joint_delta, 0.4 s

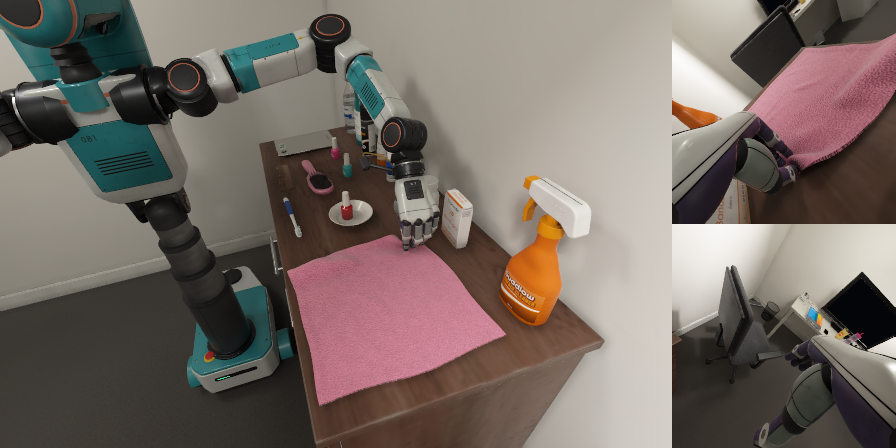R joints 94 10 -52 86 48 -112 55, 584 17 335, 0 0 -100, 100 0 0, 93, tips 15 -10 122, 21 103 119, 4 105 123, -13 105 119, -28 102 98. L joints 42 102 -67 95 123 -27 -36, 400 568 17, 0 0 -100, -98 19 0, 5, tips 15 -36 123, 21 -59 122, 4 -52 123, -13 -51 119, -28 -54 107. Torso joints 369. Camera 864 332 459, -79 15 -60, 26 96 -11

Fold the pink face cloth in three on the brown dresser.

R501499500498500500500500 L499494499495500501499495t500499500i500505499m501504500r500503500l500504500
